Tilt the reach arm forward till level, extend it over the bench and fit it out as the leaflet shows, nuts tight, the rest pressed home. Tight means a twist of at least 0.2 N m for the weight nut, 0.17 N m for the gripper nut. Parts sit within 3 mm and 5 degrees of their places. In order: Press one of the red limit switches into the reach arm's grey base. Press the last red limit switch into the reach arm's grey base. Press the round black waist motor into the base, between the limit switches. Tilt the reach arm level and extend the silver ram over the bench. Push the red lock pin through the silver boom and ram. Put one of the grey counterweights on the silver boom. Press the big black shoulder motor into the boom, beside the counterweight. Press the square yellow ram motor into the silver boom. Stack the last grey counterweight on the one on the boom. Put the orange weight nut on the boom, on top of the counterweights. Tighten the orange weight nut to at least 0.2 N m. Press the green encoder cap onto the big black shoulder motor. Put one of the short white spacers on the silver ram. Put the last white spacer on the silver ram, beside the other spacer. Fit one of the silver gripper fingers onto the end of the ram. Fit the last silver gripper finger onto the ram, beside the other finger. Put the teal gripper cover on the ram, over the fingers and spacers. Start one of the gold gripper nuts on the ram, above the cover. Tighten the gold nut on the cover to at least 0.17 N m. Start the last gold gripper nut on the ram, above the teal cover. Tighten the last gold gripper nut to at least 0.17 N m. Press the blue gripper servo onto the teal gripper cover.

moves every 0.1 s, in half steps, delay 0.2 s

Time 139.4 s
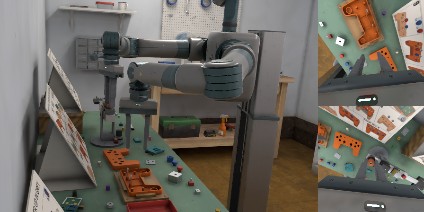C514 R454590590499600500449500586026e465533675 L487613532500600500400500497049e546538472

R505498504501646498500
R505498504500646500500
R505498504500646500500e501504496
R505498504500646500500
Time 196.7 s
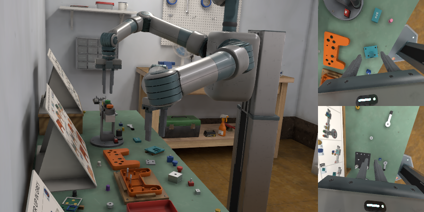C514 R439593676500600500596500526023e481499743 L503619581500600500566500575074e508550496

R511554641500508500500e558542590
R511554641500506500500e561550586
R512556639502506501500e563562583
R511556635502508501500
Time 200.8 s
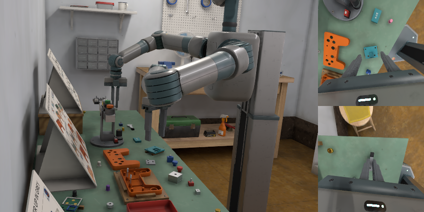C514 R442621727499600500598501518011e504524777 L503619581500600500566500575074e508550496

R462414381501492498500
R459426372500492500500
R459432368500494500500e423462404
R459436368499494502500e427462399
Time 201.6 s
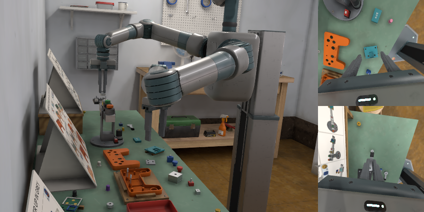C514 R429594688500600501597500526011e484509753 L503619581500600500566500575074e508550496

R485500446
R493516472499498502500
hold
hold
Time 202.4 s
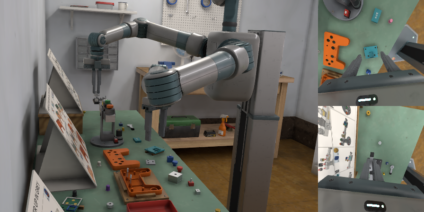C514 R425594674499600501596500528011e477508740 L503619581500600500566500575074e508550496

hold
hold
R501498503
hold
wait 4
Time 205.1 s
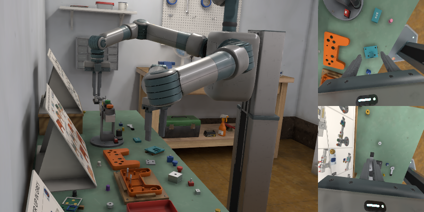C514 R425597675500600500596500528011e476510740 L503619581500600500566500575074e508550496

hold
hold
R502500501
R502498501
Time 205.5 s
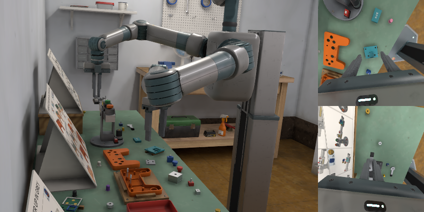C514 R425599675500600500596500529011e476511740 L503619581500600500566500575074e508550496

hold
hold
R502498501500500500510
R502498501500500500507
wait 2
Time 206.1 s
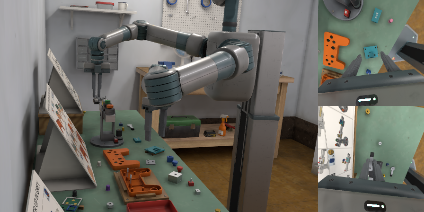C514 R425599675500600500596500529021e476511740 L503619581500600500566500575074e508550496

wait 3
Re497526503
Re497546509
Re496560511
Re497560509
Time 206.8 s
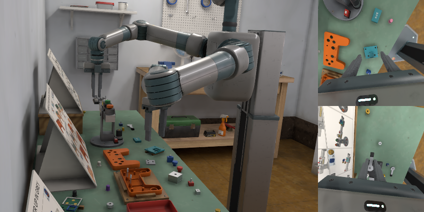C514 R425599675500600501596500529018e476512740 L503619581500600500566500575074e508550496

Re496554505
hold
hold
hold
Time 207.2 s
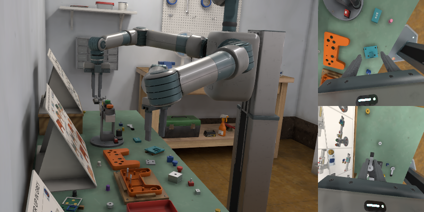C514 R425599675500600500596500529018e476521743 L503619581500600500566500575074e508550496

hold
R504494501
R504470501
R511442504
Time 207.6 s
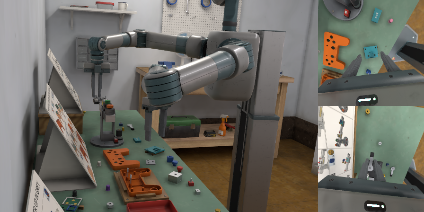C514 R425599675500600501596500528018e476523743 L503619581500600500566500575074e508550496

R544428513
R586432525
R619446536e549470572
R632458541e556474576
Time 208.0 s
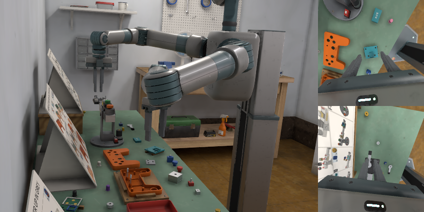C514 R428590676499600500596500529018e477519745 L503619581500600500566500575074e508550496

R622470538
R602478530
R566486518
hold
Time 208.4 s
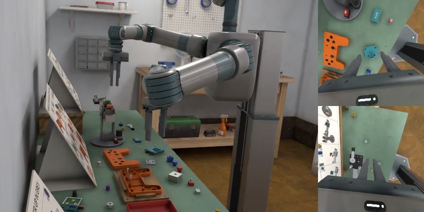C514 R449583683498600500596501529018e486515757 L503619581500600500566500575074e508550496

hold
R504498499
hold
hold
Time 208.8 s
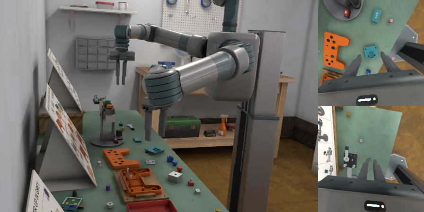C514 R454582684499600500596501529018e490514762 L503619581500600500566500575074e508550496

hold
B500499500
B500491500
B499477501
B498463501
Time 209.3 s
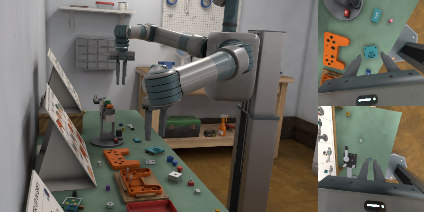C514 R454582684500600501596500528018e490514762 L503619581500600500566500575074e508551497

B498452501
B498445500
B498445501
B498452501
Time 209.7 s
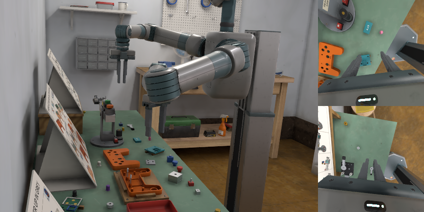C514 R454582701500600501596500529018e489514776 L503619598500600500566500575074e507551511

B499464501
B499478500
R503496491
hold
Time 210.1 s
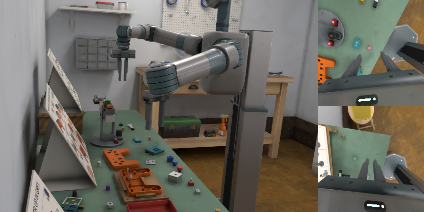C514 R453583721500600500596500529018e488514796 L502619618500600500566500575074e507551531

hold
hold
hold
hold
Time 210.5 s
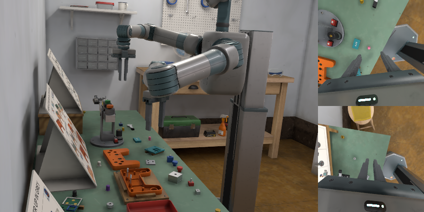C514 R453582720500600501596500529018e487514798 L502619617500600501566499575074e507550533

hold
hold
hold
Re499486496
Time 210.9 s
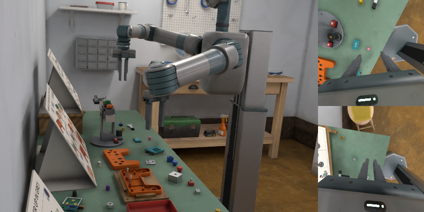C514 R453582721500600500596500529018e488514798 L502619618500600500566500575074e507551533

Re504464495
Re506444489
Re508434488
Re510430484
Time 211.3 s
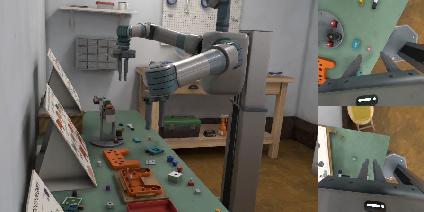C514 R453583721500600500596500529018e488512798 L502619618500600500566500575074e507550533

Re509430480
Re510432478
Re510432476
Re509436473
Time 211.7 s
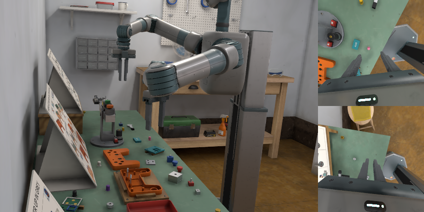C514 R453583721500600501596500529018e490500796 L502619618500600500566500575074e507551533

hold
hold
hold
hold
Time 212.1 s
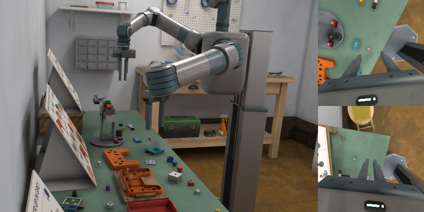C514 R453582721500600500596500529018e492490792 L502619618500600500566500575074e507550533

L485496525500508500460
L469494548500516500460
L447490581500526500469
L432488601500532500500
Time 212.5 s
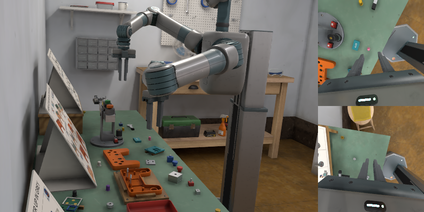C514 R453582721500600501596500529018e492489792 L501619619500600500567500574039e506551534

L423486615499536502500
L421484621499536502500
L421486621499538502500
L422488617502536501500
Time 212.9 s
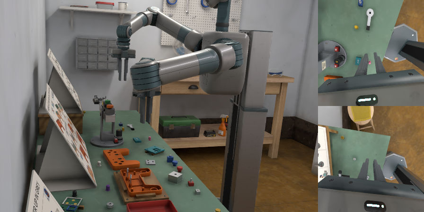C514 R453582721500600501596500529018e492489792 L489617636501600500580500560023e493550549

L431496603502532501500
L441504586501528503500
L461514559501520503500
L478520535501514503500
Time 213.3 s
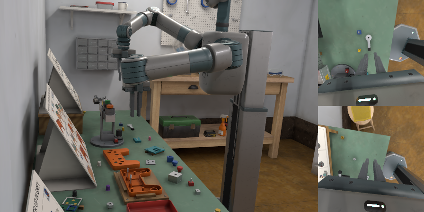C514 R453582721500600500596500529018e492489792 L476616655501600499590499543023e481548569

L491516514
hold
L500502500
hold
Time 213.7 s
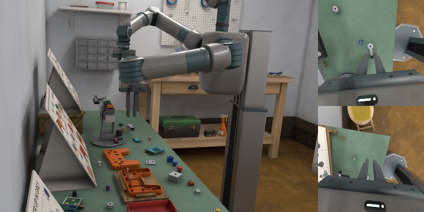C514 R453582721500600500596500529018e492489792 L472619661500600499593500536023e478549577

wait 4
L503498497
hold
hold
hold
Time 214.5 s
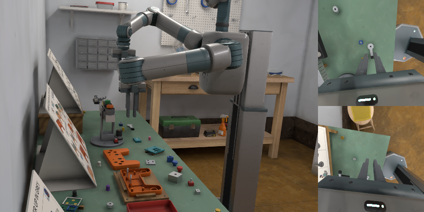C514 R453582721500600500596500529018e492489792 L472619661500600500593500536023e478549577

L503514497
L506532496
L506552496
L505562498
L503556497
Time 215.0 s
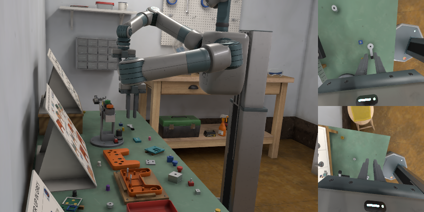C514 R453582721500600500596500529018e492489792 L472621661500600500593500536023e479551577

L503542499
L503524499
hold
hold
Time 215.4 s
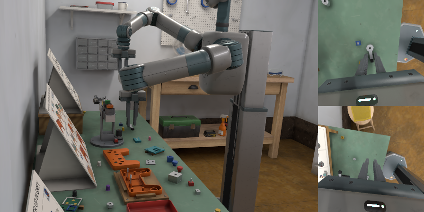C514 R453582721500600500596500529018e492489792 L472630661500600500593500536023e480557577

hold
hold
L501498498500500500477
hold
hold
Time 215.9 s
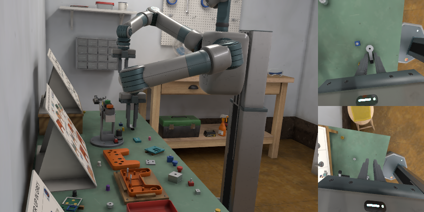C514 R453582721500600500596500529018e492489792 L472632661500600500593500536023e480558577

hold
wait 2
R481510500500484500512 L503476499502490501500
R460522501500466500500e476522483 L503454499502476501500
R432540502500444500500e464536475 L501434498500452500500
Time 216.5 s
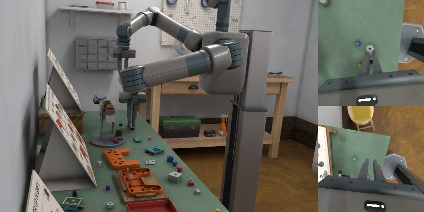C514 R453582721500600500596500529018e492489792 L472632661500600500593500536011e480558577

R413550502500430500500 L503426499500432500500
R400556502500422500500 L503422499500420500500
R396558502499418502500 L503420499500414500500
R396558502499416502500 L503420499501412498500
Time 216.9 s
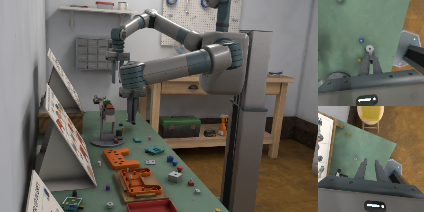C514 R443588721500600500585500553030e487494789 L472623661500600500583500556011e479554576

R395560504499416502500e451562452 L501418498501410498500
R393558504499416502500 L500418500500410500500
R393560504501416503500 L497418501498410499500
R398560503501416504500 L488420504498412499500
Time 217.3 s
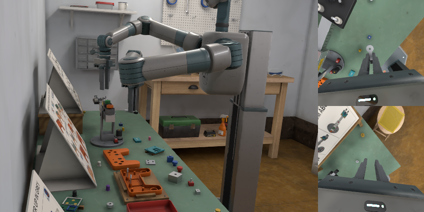C514 R425598722501600500550500586030e479505783 L472610661500600501545500589011e478549576

R402560503501418504500 L478424509500412500500
R415558503499426502500 L466434514500412500500e490452518
R432554502499438502500 L454446518500410500500e490432518
R456546500499454502500e479546455 L442458522500410500500e487440525
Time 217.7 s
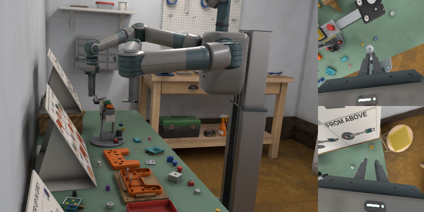C514 R407609723501600500504500600030e472516773 L470597662500600500494500600011e477541578

R477536500501470504500 L436470527502410501500e489456532
R490520499 L431482529502412501500
R498510499501494503500 L429490529501412503500
L428496531499412502500
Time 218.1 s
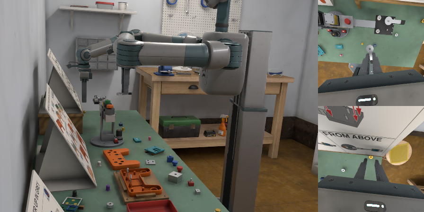C514 R398617723501600499473501596030e468525766 L461589665501600500445500583011e475532582

L427498528499410502500
L427500528499410502500
L429500529501412503500
L433504528501418503500
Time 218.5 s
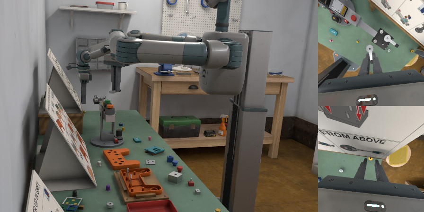C514 R397619723500600500471500596030e468525765 L449588671501600500411501545011e473530590

L441508524501424503500e492502548
L451514519499434502500e495504540
L464516513499446502500e497506533
L478520507501464503500e497510520
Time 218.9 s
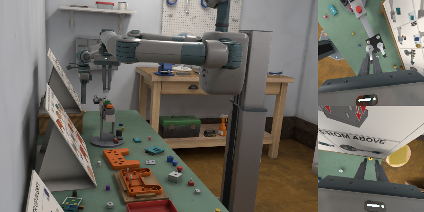C514 R397619723500600500471500596030e468525765 L437589675501600500400501497011e472531598

L490522503502480501500
L498516499
hold
hold
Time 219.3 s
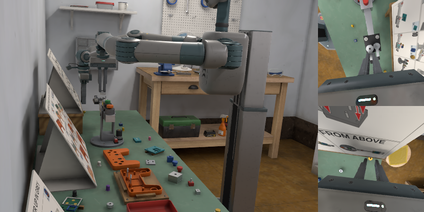C514 R397619723500600500471500596030e468525765 L432593678500600500404500472011e471531602

hold
hold
hold
hold
R503496497
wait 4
